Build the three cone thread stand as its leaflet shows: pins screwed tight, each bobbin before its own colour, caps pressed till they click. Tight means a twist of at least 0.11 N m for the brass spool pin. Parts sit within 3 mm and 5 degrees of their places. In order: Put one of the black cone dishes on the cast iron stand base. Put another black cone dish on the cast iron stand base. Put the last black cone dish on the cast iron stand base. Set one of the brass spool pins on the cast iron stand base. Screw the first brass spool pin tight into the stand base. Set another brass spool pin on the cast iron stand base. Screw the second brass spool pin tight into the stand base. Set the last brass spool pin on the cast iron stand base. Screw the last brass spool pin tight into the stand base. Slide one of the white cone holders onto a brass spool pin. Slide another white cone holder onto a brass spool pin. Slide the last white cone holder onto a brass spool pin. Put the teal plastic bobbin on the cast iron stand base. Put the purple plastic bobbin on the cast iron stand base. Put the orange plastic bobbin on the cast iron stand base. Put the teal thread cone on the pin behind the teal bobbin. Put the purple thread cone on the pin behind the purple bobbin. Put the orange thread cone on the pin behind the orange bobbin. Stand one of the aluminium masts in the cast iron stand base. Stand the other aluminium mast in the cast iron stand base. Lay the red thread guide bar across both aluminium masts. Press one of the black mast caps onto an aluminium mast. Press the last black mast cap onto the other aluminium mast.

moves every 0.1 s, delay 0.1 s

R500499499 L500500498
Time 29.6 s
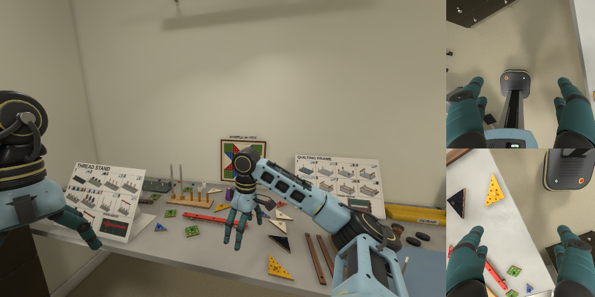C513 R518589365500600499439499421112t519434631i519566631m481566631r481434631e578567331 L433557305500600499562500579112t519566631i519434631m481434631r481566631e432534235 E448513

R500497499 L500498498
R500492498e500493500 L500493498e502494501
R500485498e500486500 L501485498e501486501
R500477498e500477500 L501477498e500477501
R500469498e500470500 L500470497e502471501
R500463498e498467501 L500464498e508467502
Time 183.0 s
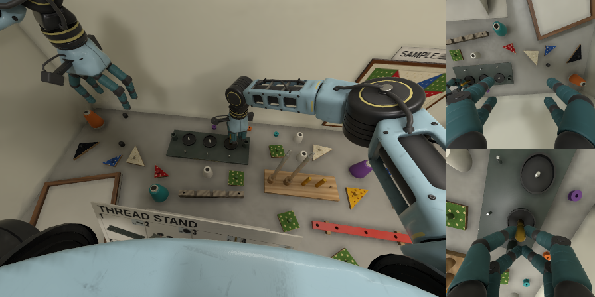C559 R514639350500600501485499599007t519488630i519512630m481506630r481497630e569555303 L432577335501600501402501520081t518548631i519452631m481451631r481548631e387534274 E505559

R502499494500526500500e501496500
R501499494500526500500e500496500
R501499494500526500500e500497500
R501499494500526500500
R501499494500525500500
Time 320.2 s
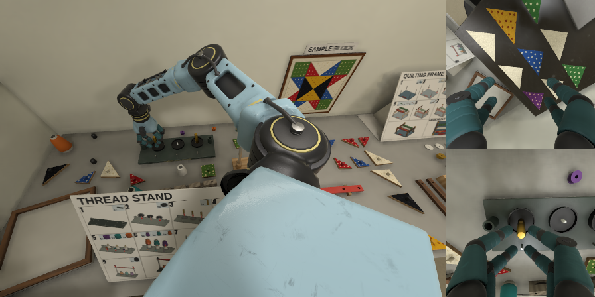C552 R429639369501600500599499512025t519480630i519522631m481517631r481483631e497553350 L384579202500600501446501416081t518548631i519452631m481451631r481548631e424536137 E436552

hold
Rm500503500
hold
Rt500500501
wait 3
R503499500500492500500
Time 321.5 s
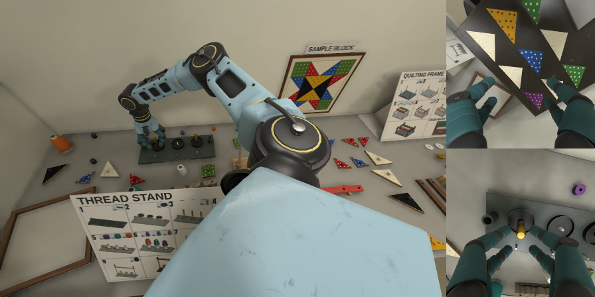C552 R431639369501600501590499543027t519478631i519522631m481522631r481478631e498552351 L384579202500600501446501416081t518548631i519452631m481451631r481548631e424536137 E436552

R508500505500447500500e505503502
R507499506500447500500e504503501
R506499506500447500500e503503501
R505498507500447500500e502502500
R504499507500447500500e500503500
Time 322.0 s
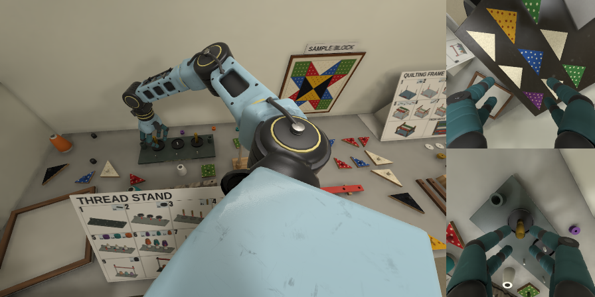C552 R432639372500600501541499591027t519478631i519522631m481522631r481478631e500553352 L384579202500600501446501416081t518548631i519452631m481451631r481548631e424536137 E436552

R503499508500447500500e498503499
R501500508500447500500
R500499508500447500500
R499499508500447500500
R498499507500447500500
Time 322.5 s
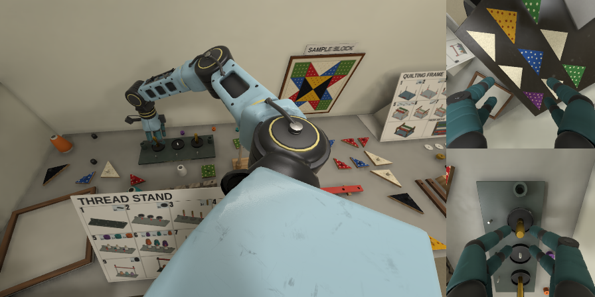C552 R432640375499600501472499596027t519478631i519522631m481522631r481478631e500555352 L384580202500600501446501416081t518548631i519452631m481451631r481548631e424536137 E436552

R496499507500447500500
R495499506500447500500
R494499505500447500500e488504495
R493499504501446500500e489503494
R493499503501446501500e489503495
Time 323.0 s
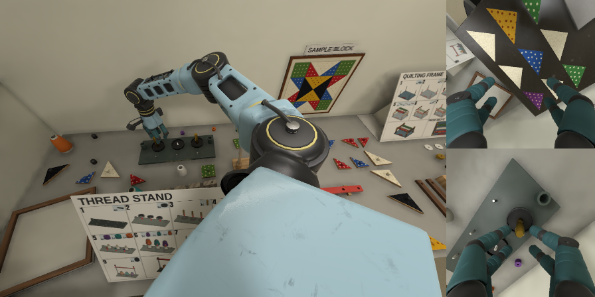C552 R430639377499600500416500554027t519478631i519522631m481522631r481478631e497557350 L384579202500600501446501416081t518548631i519452631m481451631r481548631e424536137 E436552

R493499501500447500500e489504494
R493500500500447500500e489505494
R493500499500447500500e489505494
R493499499500447500500
R493499498500447500500
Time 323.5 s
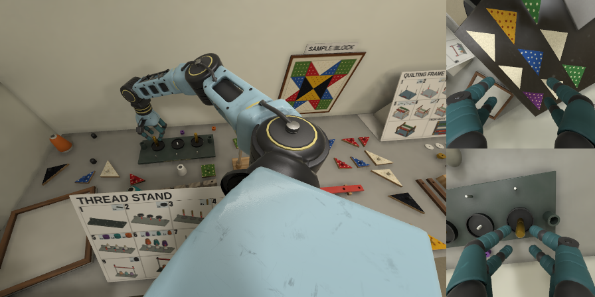C552 R427639377499600499401499486027t519478631i519522631m481522631r481478631e493557348 L384579202500600501446501416081t518548631i519452631m481451631r481548631e424536137 E436552

R494500496500447500500
R494500494501447500500
R494500493501447500500
R495499493500447500500e495501496
R497500492500447500500e496500497
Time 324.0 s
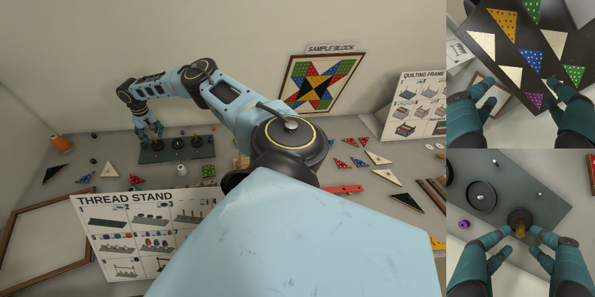C552 R425639375500600500434500424027t519478631i519522631m481522631r481478631e491559347 L384579202500600501446501416081t518548631i519452631m481451631r481548631e425536137 E436552

R498499492500447500500e497499498
R499500491500446500500e499499499
R500500490500447500500
R501499490500447500500
R502498491500447500500
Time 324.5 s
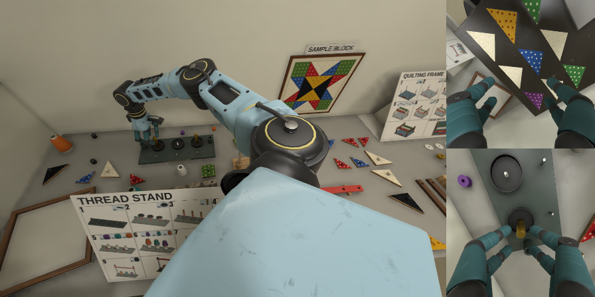C552 R424639372501600500500500400027t519478631i519522631m481522631r481478631e492558347 L384579202500600501446501416081t518548631i519452631m481451631r481548631e425536137 E436552

R504498492500447500500
R505499492500447500500
R505499492500450500500e505498502
R505499494500454500500e504497502
R505499496500462500500
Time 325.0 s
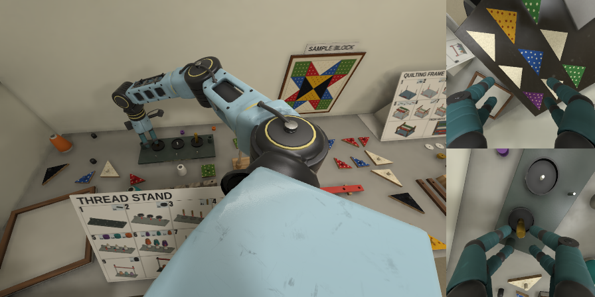C552 R426639369501600500565500424027t519478631i519522631m481522631r481478631e494558349 L384579202500600501446501416081t518548631i519452631m481451631r481548631e424536137 E436552

R504500497500471500500
R503499498500482500500
hold
R502499499500496500500
hold
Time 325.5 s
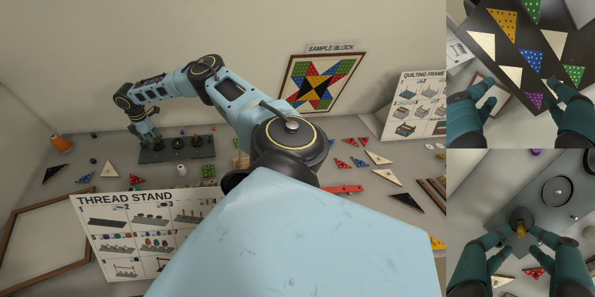C552 R427639369501600500585499448027t519478631i519522631m481522631r481478631e496557349 L384579202500600501446501416081t518548631i519452631m481451631r481548631e424536137 E436552

hold
hold
Rt500506500i500496501m500495500r500505500
R501500499
Rt500506499i500496500r500505500
Rt500506500i500495500m500495500r500505500
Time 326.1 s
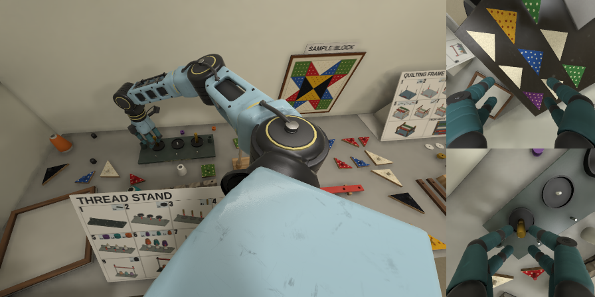C552 R427639369501600500586499449019t519483631i519519631m481518631r481482631e496557349 L384579202500600501446501416081t518548631i519452631m481451631r481548631e424536137 E436552

Rt500505500i500495500m500495500r500505500
Rt500505500i500495500m500495500r500505500
Rt499500500i500495500m500495500r500505500
Ri500500499m500495500r500505500
Ri500500499m500495500r500505500
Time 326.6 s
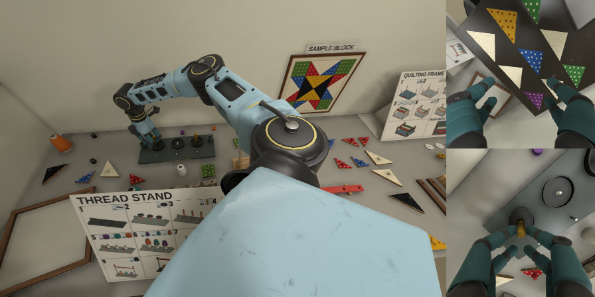C552 R427639369501600500586499449011t519487632i519514632m481511631r481489631e496557349 L384579202500600501446501416081t518548631i519452631m481451631r481548631e424536137 E436552

Rm500495500r500505500
Rm500495500r500505500
Rt500506498i500492497m500494497r500506497
Rt501516493i500477490m500480488r500520488
Rt501524487i500465479m500468477r500532477
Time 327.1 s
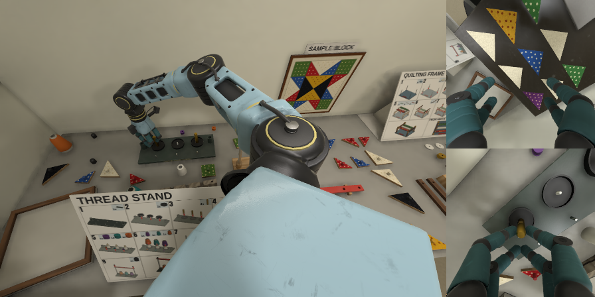C552 R427639369501600500586499449008t518489631i519513631m481506630r481494630e496557349 L384579202500600501446501416081t518548631i519452631m481451631r481548631e424536137 E436552

Rt500525485i500463476m500466474r500534474
Rt500525485i500463475
Rr500533474
R501498499500501500500
R501499500500504500500
R500499500500508500500
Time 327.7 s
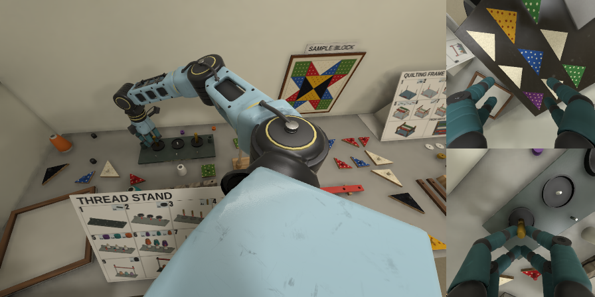C552 R427639369501600500585499448007t519490630i519513630m481505630r481495630e496558349 L385579202500600501446501416081t518548631i519452631m481451631r481548631e425536137 E436552

R500499501500515500500
R499499501500520500500
R499499502500524500500
R499499502500526500500
R499500502500526500500
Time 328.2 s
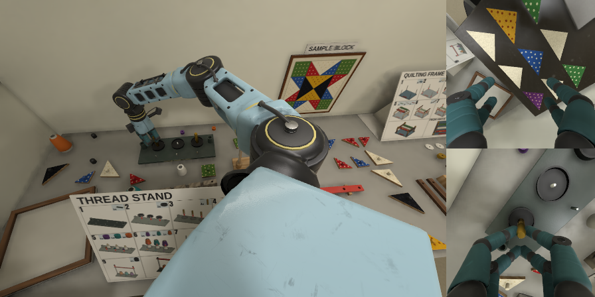C552 R426639369501600500570499428007t519490630i519512630m481505630r481495630e495558349 L385579202500600501446501416081t518548631i519452631m481451631r481548631e425536137 E436552

R499500502500526500500
R499500502500526500500e494499496
R500500503500526501500
R500500503501526501500
R500500503500527500500
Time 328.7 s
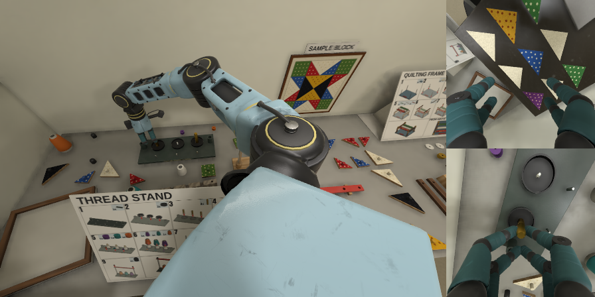C552 R425639370500600499541499409007t519490630i519512630m481505630r481495630e493558348 L385578202500600501446501416081t518548631i519452631m481451631r481548631e425536137 E436552

R500500503500527500500
R500500503500527500500
R501500503500526500500
R501500503500526500500
R501499503500526500500
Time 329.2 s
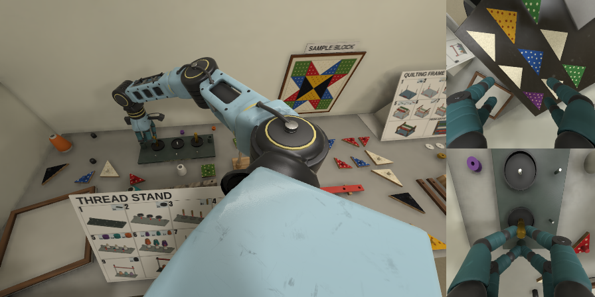C552 R424639372500600499506499400007t519490630i519512630m481505630r481495630e492559347 L384578202500600501446501416081t518548631i519452631m481451631r481548631e424536137 E436552

R501499503500526500500
R501499503501526500500
R502499503501526500500e496499497
R502500503500527500500e496498497
R502500503500527501500
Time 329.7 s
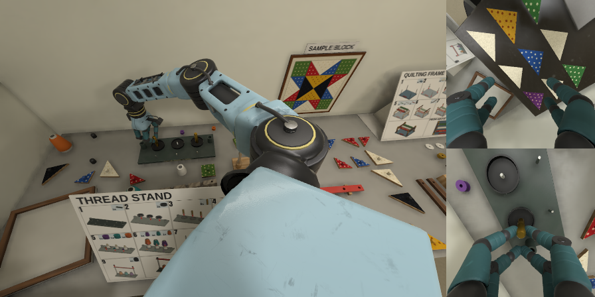C552 R424640373500600499471499404007t519490630i519512630m481505630r481495630e491559347 L384579202500600501446501416081t518548631i519452631m481451631r481548631e424536137 E436552

R502500503500527500500
R503499503500526500500
R503499502500526500500
R503499502500526500500
R503499502500526500500
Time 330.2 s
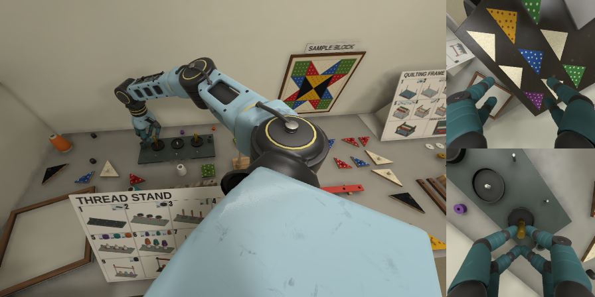C552 R424639375500600499440499420007t519490630i519512630m481505630r481495630e491558347 L384578202500600501446501416081t518548631i519452631m481451631r481548631e424536137 E436552

R503499502500526500500
R504499502500526501500
R504499502501527501500t500524486i501464475
R504499501501527500500i501464475
R504499501500526500500i501464475
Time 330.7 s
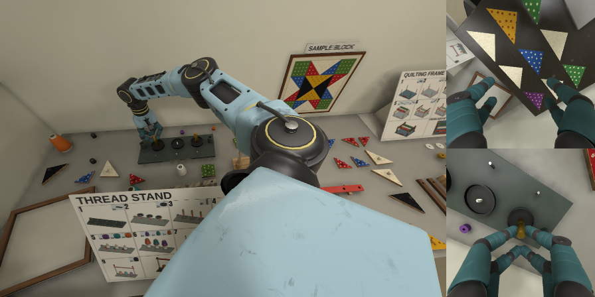C552 R425639376499600500416499446007t519490630i519512630m481505630r481495630e492558348 L384578202500600501446501416081t518548631i519452631m481451631r481548631e424536137 E436552

R504499501500526500500i501464475e499498499
R504499501500526500500i501464475e499497499
R504499501500527500500i501464475
R504499500500527500500i501464474
R504499500500526501500i502464474
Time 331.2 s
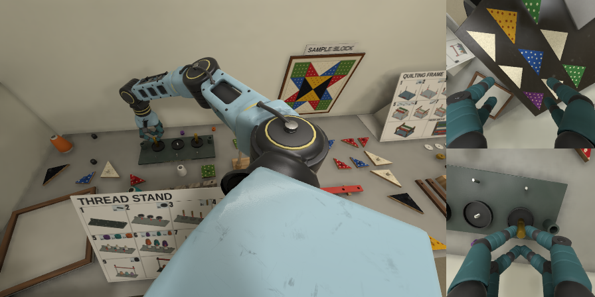C552 R427640377500600499402500479007t519489630i519512630m481505630r481495630e493559348 L384579202500600501446501416081t518548631i519452631m481451631r481548631e424536137 E436552

R504500500500526501500i502464475
R504500500500526500500i502464475
R504500500500525500500i502464475
R503500500500519500500i502464475
Ri502464475
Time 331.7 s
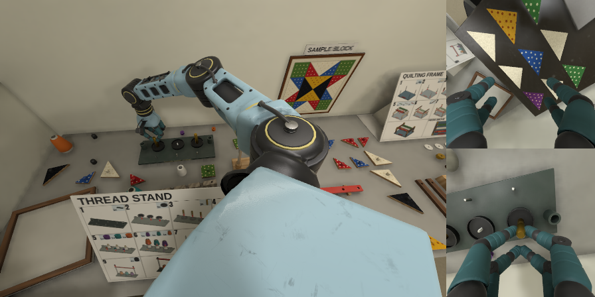C552 R428640377499600499401499512007t519489630i519512630m481505630r481495630e495558349 L384579202500600501446501416081t518548631i519452631m481451631r481548631e424536138 E436552

Ri502464475
Ri502464475
Ri502464475
Ri502464475
R500499500501501500500i502464475
R501499500501508500500i502464475
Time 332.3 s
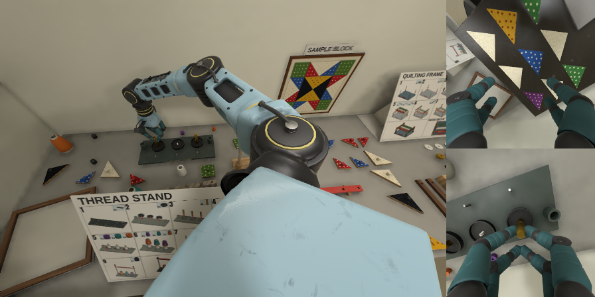C552 R428640377499600499401499516007t519489630i519512630m481505630r481495630e495558349 L384579202500600501446501416081t518548631i519452631m481451631r481548631e424536138 E436552

R502499499501515500500i502464475
R503499499500522501500i502464475
R504499498500525501500i502464475e502495502
R504499498500526501500i502464475
R504499498500526500500i502464475
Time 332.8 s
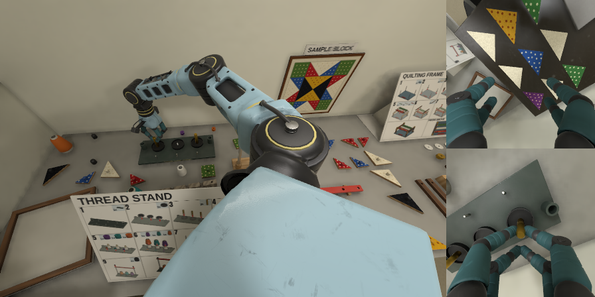C552 R429640377499600500409499541007t519489630i519512630m481505630r481495630e496557350 L384580202500600501446501416081t518548631i519452631m481451631r481548631e424536137 E436552

R504499497500526500500i502464475
R503499497500526500500i502464475
R503499496500527500500i502464475
R503499496500527500500i502464475
R503499496500526500500i502464475
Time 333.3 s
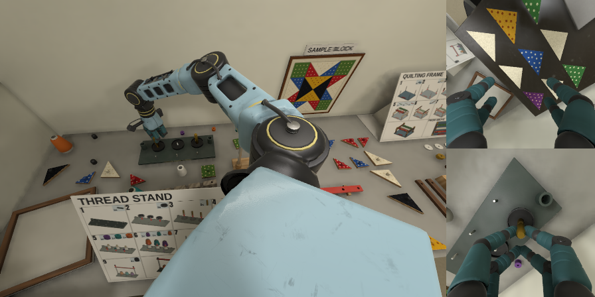C552 R431641376499600500429499570007t518489630i519512630m481505630r481495630e498557351 L384580202500600501446501416081t518548631i519452631m481451631r481548631e424536137 E436552

R503499496500526501500i502464475
R503499496500526501500i502464475
R502499496500526501500i502464475
R502499496500526500500i502464475e499496500
R502499495500526500500i502464475
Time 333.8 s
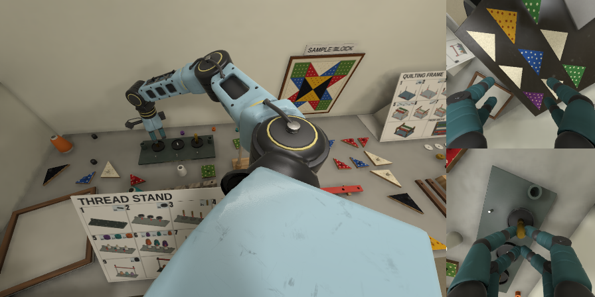C552 R432640375499600500457499590007t518489630i519512630m481505630r481495630e500556351 L384580202500600501446501416081t518548631i519452631m481451631r481548631e424536137 E436552

R502499495500527500500i502464475
R501499496500527500500i502464474
R501499496500527500500i502464474
R501499496500526500500i503464474
R501499496500526500500i503464474
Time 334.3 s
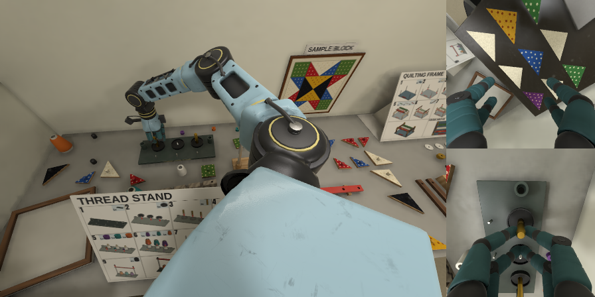C552 R433640374500600501491499600007t518489630i519512630m481505630r481495630e500554352 L384579202500600501446501416081t518548631i519452631m481451631r481548631e424536137 E436552

R500499496500526500500i503464474
R500500496500526500500i503464474
R500500496500526500500i503464474e497498499
R500500496500526500500t500524486i503464474e497497499
R500500496500526500500i503464474e497497499
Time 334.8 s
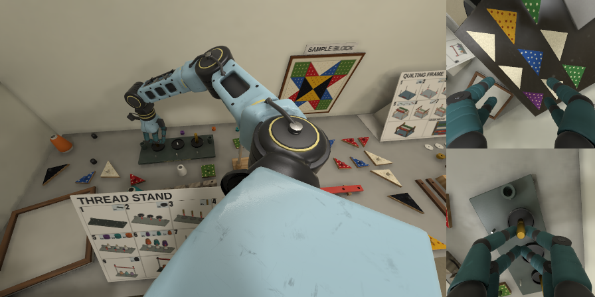C552 R433640372500600501526499597007t518489630i519512630m481505630r481495630e500553352 L384579202500600501446501416081t518548631i519452631m481451631r481548631e424536138 E436552

R500499496500526500500i503464474e497498499
R499499496500527500500i503464474
R499499496500527500500i503464474
R499499497500527500500i503464474
R498499497500526500500i503464474
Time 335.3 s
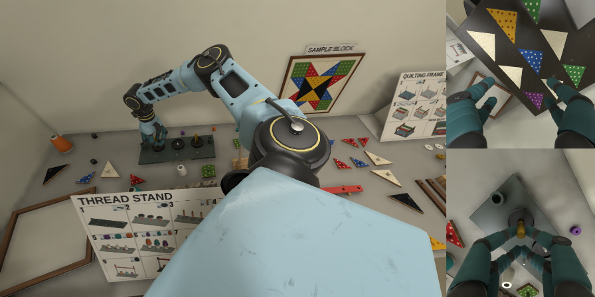C552 R432640371500600501558499581007t518489630i519512630m481505630r481495630e500553352 L384580202500600501446501416081t518548631i519452631m481451631r481548631e424536137 E436552

R498499497500526500500i503464474
R498499497501526500500i503464474
R498499497501526500500i503464474
R498499497500526500500i503464474
R498499498500526501500i503464474e494497498
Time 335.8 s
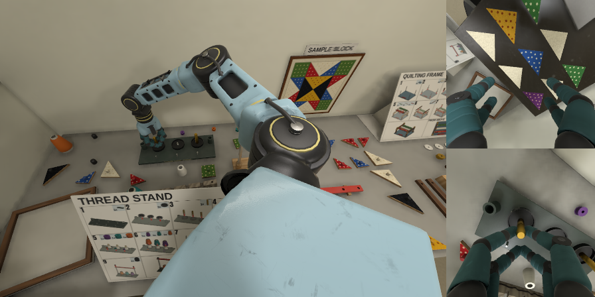C552 R431640370501600501583499556007t518489630i519512630m481505630r481495630e499554351 L384580202500600501446501416081t518548631i519452631m481451631r481548631e425536137 E436552

R498499498500526501500i503464474
R497499498500526500500i503464474
R497499498500525500500i503464474
R497499499500523500500i503464474
R498499499500519500500i503464474
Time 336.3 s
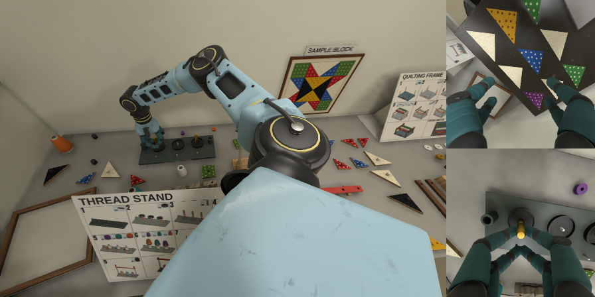C552 R430641369501600500597499525007t518489630i519512630m481505630r481495630e497553350 L385580202500600501446501416081t518548631i519452631m481451631r481548631e425536137 E436552

R498499500500515500500i503464474
Ri503464474
Ri503464474
Ri503463474
Ri503463474
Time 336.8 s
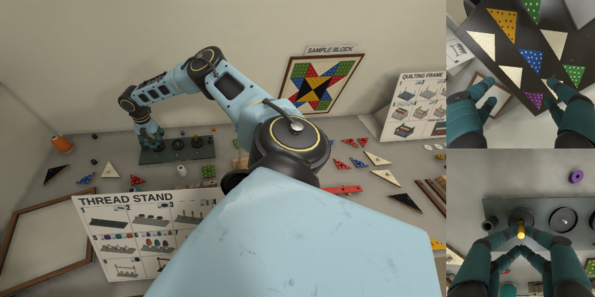C552 R429641369501600500599499512007t518489630i519512630m481505630r481495630e496554350 L384580202500600501446501416081t518548631i519452631m481451631r481548631e424536137 E436552

Ri503463474
Ri503463474
Rt500519491i502471482m500473482r500527482
Rt500507497i501489495m500490495r500510495
Rt500499500i500501500m500501500r500499500
Rt500497500i500503500m500503500r500497500
Rt500495500i500504500m500505500r500495500
Rt500491500i500508500m500511500r500489500
Rt500494500r500489500
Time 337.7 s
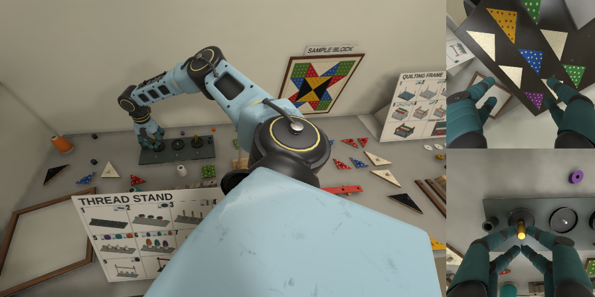C552 R429641369501600500599499512018t518483630i519518631m481511630r481489630e496554350 L384580202500600501446501416081t518548631i519452631m481451631r481548631e424536137 E436552

Ri500502501m500508501r500492501
Rt500498500i500501500m500507500r500493500
Rm500505500
Rr500497500
hold
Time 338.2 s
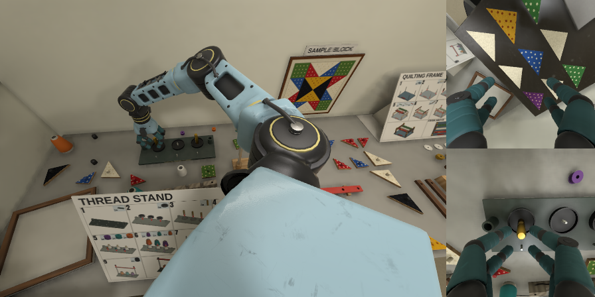C552 R429641369501600500599499513027t518479631i519522631m481522631r481479631e496554350 L384580202500600501446501416081t518548631i519452631m481451631r481548631e425536137 E436552

hold
R503500499500492500500
R505500500500483500500
R507500501500470500500
R508499502500459500500
R508499503500452500500
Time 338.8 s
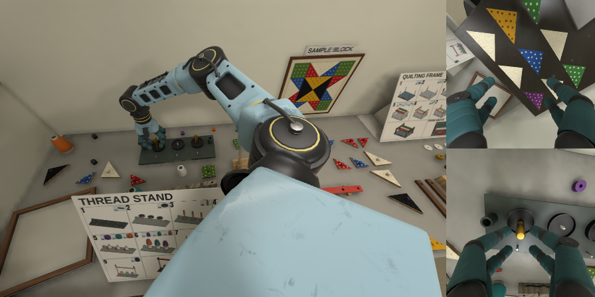C552 R431641369501600501593499537027t518479631i519522631m481522631r481478631e498554351 L384580202500600501446501416081t518548631i519452631m481451631r481548631e425536137 E436552

R508499504500449500500e505501502
R507499505500448501500e503500502
R506499506500447501500
R505499507500447500500
R505499507500447500500
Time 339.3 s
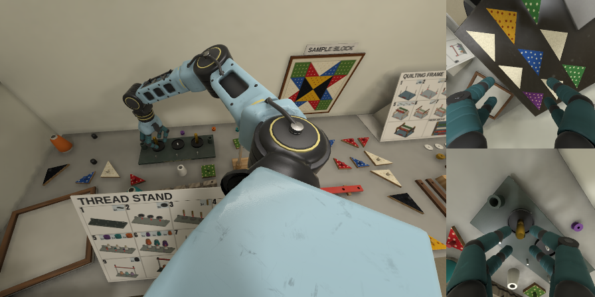C552 R432640372500600501548499588027t518479631i519522631m481522631r481478631e500554352 L384579202500600501446501416081t518548631i519452631m481451631r481548631e424536137 E436552

R504499508500447500500
R503499508500447500500e499503499
R501499508500447500500e496503498
R500499507500447500500e495502497
R499498507500447500500e494503497
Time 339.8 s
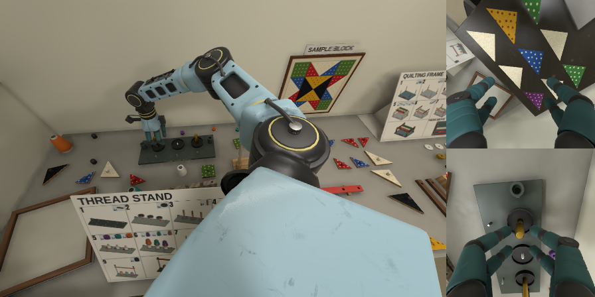C552 R432640375500600500479500598027t518479631i519522631m481522631r481478631e500555352 L384579202500600501446501416081t518548631i519452631m481451631r481548631e424536137 E436552

R498499507500446500500e493503496
R497499507501446500500
R496500506501447500500
R494500505500447500500
R493499504500447500500
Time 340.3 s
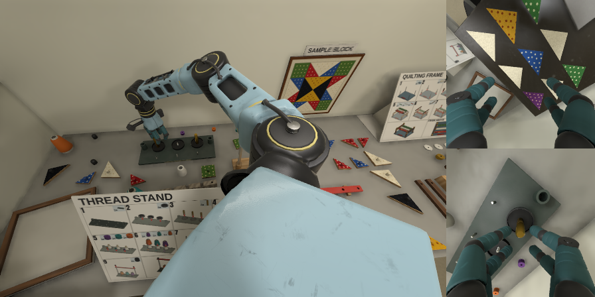C552 R430641377499600500420499560027t518479631i519522631m481522631r481478631e498557350 L384580202500600501446501416081t518548631i519452631m481451631r481548631e424536137 E436552

R493499503500447500500
R492499501500447500500
R492499500500447501500e488503494
R493500499500447501500
R493499498500447500500
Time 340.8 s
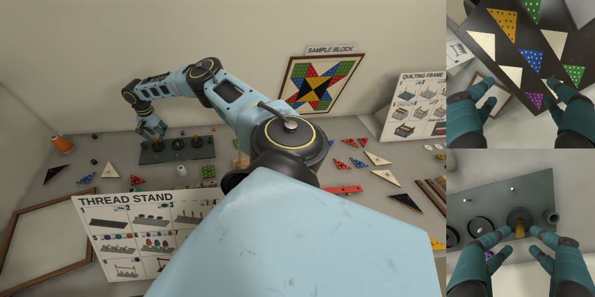C552 R427641377499600499400499493027t518479631i519522631m481522631r481478631e494559348 L384580202500600501446501416081t518548631i519452631m481451631r481548631e425536137 E436552

R493499497501447500500
R493499496501447500500
R494500494500446500500
R495499494500446500500
R496499493500447500500e494500496
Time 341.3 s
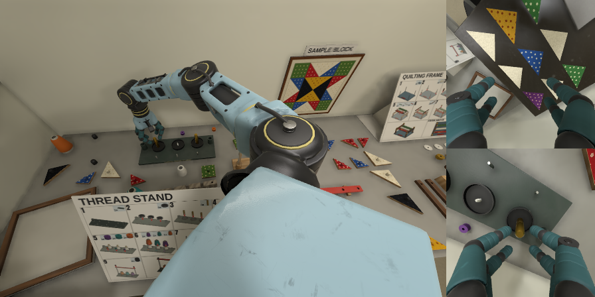C552 R425641375500600499429499429027t518479631i519522631m481522631r481478631e492560347 L384580202500600501446501416081t518548631i519452631m481451631r481548631e425536137 E436552

R497499492500447500500e495499498
R498500491500447500500e497498498
R499499491500447500500
R499498492500447500500
R501499491500447500500
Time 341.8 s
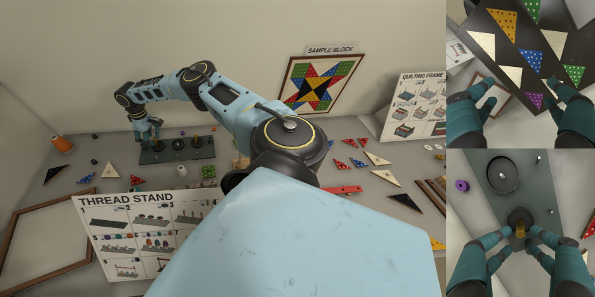C552 R424641372500600499493499400027t518479631i519522631m481522631r481478631e491560347 L384580202500600501446501416081t518548631i519452631m481451631r481548631e425536137 E436552

R502499491500447500500
R504500491500447500500
R505500492500447500500e505498503
R506500493500450500500e506497503
R506499493500454500500e505497503
